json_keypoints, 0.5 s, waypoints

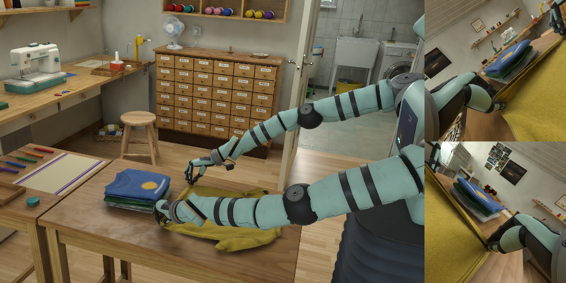R 712 -124 21, 29 26 -92, 90 25 36, 0, tips 8 32 105, 16 39 104, 2 44 106. L 711 133 22, 30 -26 -92, -90 23 -36, 0, tips 13 -30 105, 19 -41 105, 6 -40 107. Base. Camera 326 972 689, 25 -88 -40, -95 -30 5
{"right": {"points": [676.9, -155.5, 131.1, 703.0, -126.4, 17.2, 721.0, -121.4, 24.3], "thumb": [7.5, 31.9, 105.0], "index": [16.3, 38.6, 104.2], "middle": [2.4, 44.0, 106.4]}, "left": {"points": [674.8, 164.4, 131.8, 701.8, 135.1, 18.1, 719.9, 130.5, 25.4], "thumb": [12.5, -29.6, 105.3], "index": [18.9, -40.8, 105.1], "middle": [5.8, -40.4, 106.5]}, "base": [0.0, 0.0, 0.000]}

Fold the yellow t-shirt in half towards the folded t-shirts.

{"right": {"points": [678.1, -153.9, 130.2, 704.5, -125.4, 16.2, 722.5, -120.5, 23.4], "thumb": [13.9, 51.3, 98.0], "index": [15.7, 27.6, 98.7], "middle": [3.5, 35.6, 102.0]}, "left": {"points": [675.8, 163.3, 128.6, 703.3, 134.7, 15.0, 721.4, 130.0, 22.3], "thumb": [13.9, -48.2, 98.4], "index": [16.4, -30.7, 100.5], "middle": [4.2, -33.1, 102.0]}, "base": [0.1, 0.0, 0.000]}
